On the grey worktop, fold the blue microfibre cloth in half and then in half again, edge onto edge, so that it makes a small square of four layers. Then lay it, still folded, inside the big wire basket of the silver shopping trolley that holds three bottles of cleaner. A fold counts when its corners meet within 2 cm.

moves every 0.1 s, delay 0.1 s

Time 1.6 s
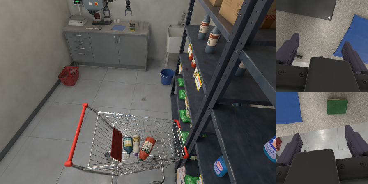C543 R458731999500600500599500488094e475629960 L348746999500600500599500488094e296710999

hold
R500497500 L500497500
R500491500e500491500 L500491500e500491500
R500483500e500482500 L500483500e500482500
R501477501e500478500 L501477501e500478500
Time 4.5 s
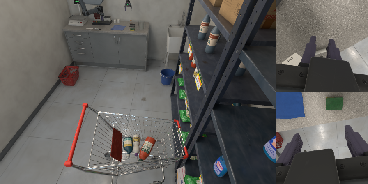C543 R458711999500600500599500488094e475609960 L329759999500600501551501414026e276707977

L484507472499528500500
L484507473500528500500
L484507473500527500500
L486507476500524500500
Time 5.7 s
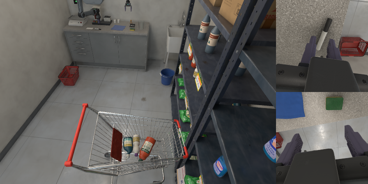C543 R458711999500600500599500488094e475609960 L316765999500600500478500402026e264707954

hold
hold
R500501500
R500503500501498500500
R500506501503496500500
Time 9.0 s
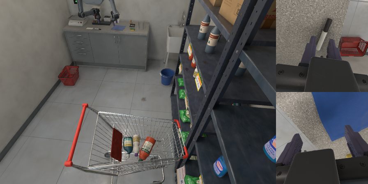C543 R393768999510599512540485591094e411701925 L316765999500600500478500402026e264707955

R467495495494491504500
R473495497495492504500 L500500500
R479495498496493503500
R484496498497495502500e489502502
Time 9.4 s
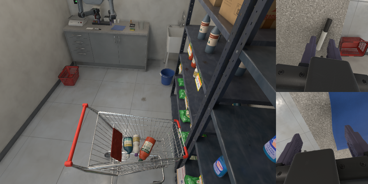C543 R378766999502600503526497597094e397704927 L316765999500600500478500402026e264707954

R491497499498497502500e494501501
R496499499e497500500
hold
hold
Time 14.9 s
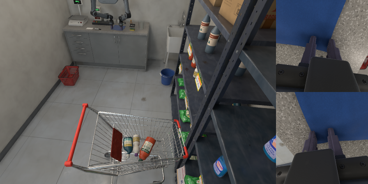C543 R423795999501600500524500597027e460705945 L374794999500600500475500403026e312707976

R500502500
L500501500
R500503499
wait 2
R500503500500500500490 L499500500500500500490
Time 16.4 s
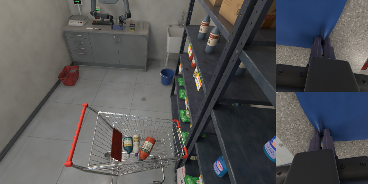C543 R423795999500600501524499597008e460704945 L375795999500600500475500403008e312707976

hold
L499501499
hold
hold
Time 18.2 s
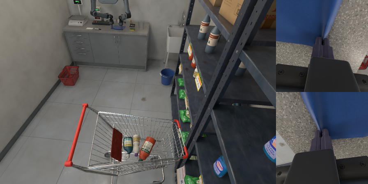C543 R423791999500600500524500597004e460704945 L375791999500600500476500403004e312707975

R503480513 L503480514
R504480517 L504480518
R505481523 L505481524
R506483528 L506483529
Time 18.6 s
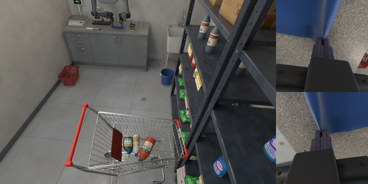C543 R424782999500600500524500597004e458705945 L376782999500600500476500403004e315707975

R508487533 L507487533
R508491536 L508491536
R508496537 L508496538
R508501537 L508501538
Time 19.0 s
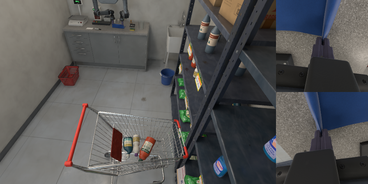C543 R427777999500600500524500597004e452707954 L379777999500600500475500403004e324708983

R508507534 L507507534
R507511530 L506512530
R505515523 L505515524
R504517518 L504517520
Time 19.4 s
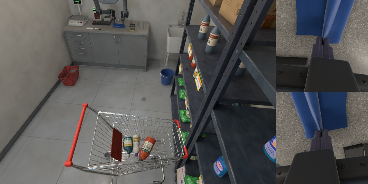C543 R431781999500600500524500597004e449708968 L382781999500600500476500403004e330705997

R503518514 L503518514
R502518510 L501518510
R502518506 L501518506
R501516503 L501516503
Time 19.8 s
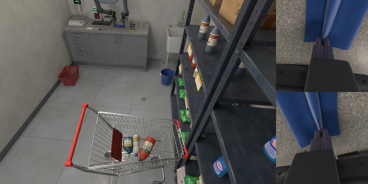C543 R432789999500600500524500597004e450707977 L383789999500600500476500403004e333703999

R501509501 L500509501
hold
R500501499
hold
L500501500
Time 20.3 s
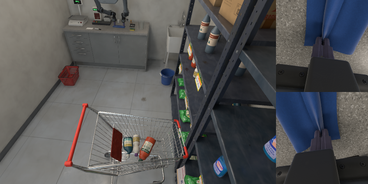C543 R432792999500600500524500597004e450706979 L384792999500600500476500403004e334702999

hold
R500500500500500500518 L500500500500500500518
hold
hold
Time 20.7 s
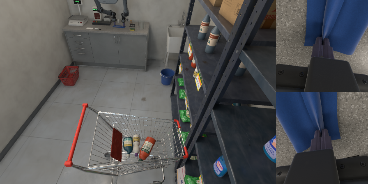C543 R432792999500600500524500597004e450706979 L384792999500600500476500403004e334702999

hold
hold
hold
hold
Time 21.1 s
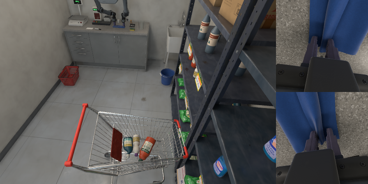C543 R432792999500600500524500597022e450706979 L384792999500600500476500403022e334702999

hold
R501500502 L500500502
R501500505 L501499505
R502498508 L503498508
R503497511 L503497511
R503494512 L503494512
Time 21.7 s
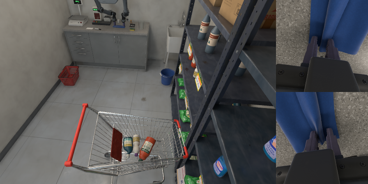C543 R432792999500600500524500597022e450706981 L384792999500600500476500403022e335701999

R502491513 L503491513
R502487510 L502487511
R502481507 L502482507
R501482502500504500500 L497481501
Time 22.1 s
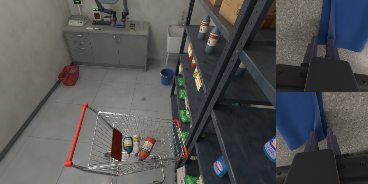C543 R434788999500600500524500597022e449705985 L385788999500600500476500403022e337699999

R499490496500512500500 L490486495
R498495491500519500500 L482490490
R498496488500524500500 L478489488
R498494488500526500500 L477488488
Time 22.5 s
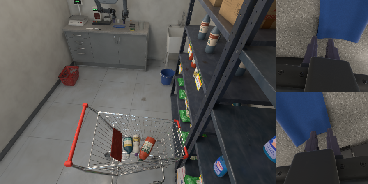C543 R434783999500600500540500592022e448706981 L381781999500600500476501403022e334702999

R497494488500526500500 L476488488
R497494489500526500500 L476487488
R497494488500526500500 L476487487
R498494488500526500500 L476488487
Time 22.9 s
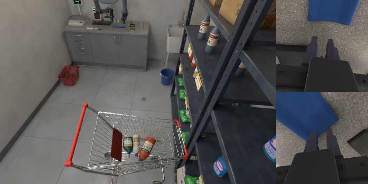C543 R433780999500600500573500569022e446707975 L371775999500600501476501403022e329705998

R498495488500526500500 L476488487
R498495488500526500500 L477487488
R498494489499526500500 L477487488
R498494489499527500500 L477487487
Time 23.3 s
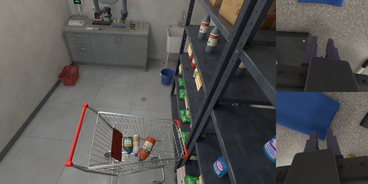C543 R431777999500600501595500530022e445708968 L359769999500600501476501403022e328707986

R497494489500526500500 L476487487499500501500
R497495488500524500500 L478489488
R498495491500521500500 L481490490
R499496493500517500500 L485492493
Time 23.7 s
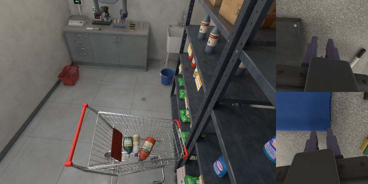C543 R430775999500600500600500496022e445708965 L350764999500600500475500403022e330707979

R500498494500512500500 L489494494
R499499496500507500500 L493496496
R499499499500503500500
hold
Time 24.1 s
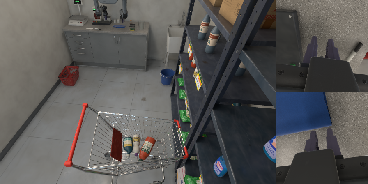C543 R430773999500600501597501476022e446708963 L345761999500600500475500403022e332707976

hold
hold
R501506508500499500510
R502514516499497499500
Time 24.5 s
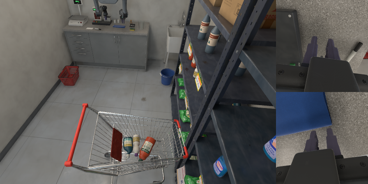C543 R430774999500600500597500476022e446708963 L345761999500600500475500403022e332707976

R502520523499495499500
R503524524500495500500
R502524517500497500500e485497520
R500522508500498500500
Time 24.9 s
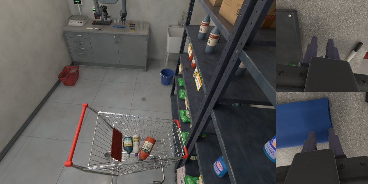C543 R431783999500600499598500482032e441707973 L345761999500600500475500403022e332707976

R499518502
R500513500501500500500
hold
hold
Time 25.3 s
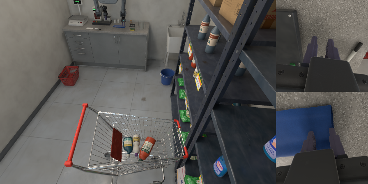C543 R431790999500600500599500483032e437706977 L345761999500600500475500403022e332707976

R501500500
hold
R500501499
R500506499
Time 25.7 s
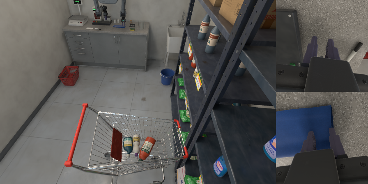C543 R431790999500600500599500483032e437706977 L345761999500600500476500403022e332707976

R500509499
R500505500
hold
R500501501
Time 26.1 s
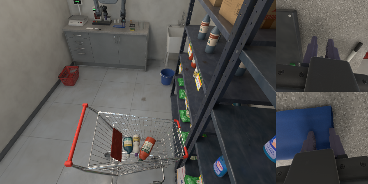C543 R431793999500600500599500483032e436706977 L345761999500600500476500403022e332707976

hold
R499501500
hold
R500501500
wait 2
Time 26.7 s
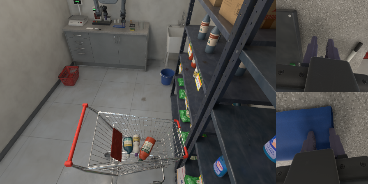C543 R431793999500600500599500483032e436706977 L345761999500600500476500403022e332707976

hold
R500501500
R500502500
R500503500
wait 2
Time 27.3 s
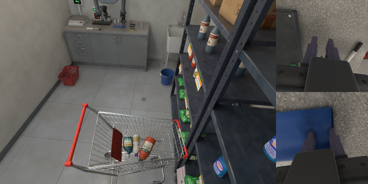C543 R431794999500600500599500483032e436706978 L345761999500600500475500403022e332707976

R500502500
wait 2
R500502499500500500490
R500502499500500500490
R500503500500500500490
hold
R500502499500500500490
R500502499500500500490
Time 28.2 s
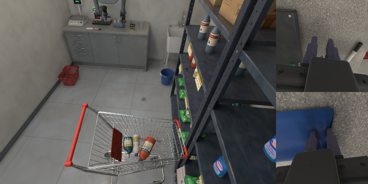C543 R431794999500600500599500483022e436706978 L345761999500600500476500403022e332707976

R501503499500500500493
R501503499500500500494
hold
hold
hold
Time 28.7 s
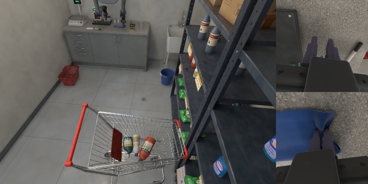C543 R431794999500600500599500483009e436706978 L345761999500600500476500403022e332707976

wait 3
R500500500e504501499
Re512502498
Re516502498
Re516501499
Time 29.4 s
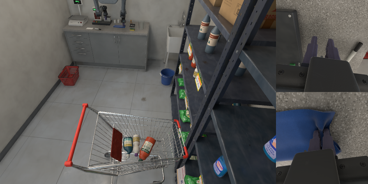C543 R431794999500600500599500483009e438706977 L345761999500600500476500403022e332707976

Re516500500
Re515500502
R501501500500500500500e515500503
R500500500e514500503
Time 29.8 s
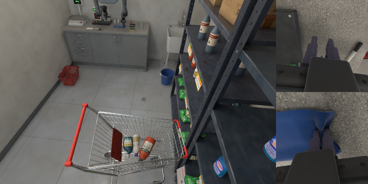C543 R431794999500600500599500483009e445707978 L345761999500600500475500403022e332707976

R499496499e508500500
R498491499
R495486500
R492483502
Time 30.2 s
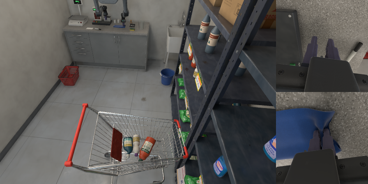C543 R431792999500600500599500483009e449707978 L345761999500600500476500403022e332707976

R489482503
R485482505
R480483506
R476484508
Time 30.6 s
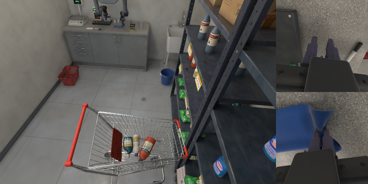C543 R426784999500600500598500483009e447707977 L345761999500600500476500403022e332707976

R471487508
R468490509
R468495510
R468500510
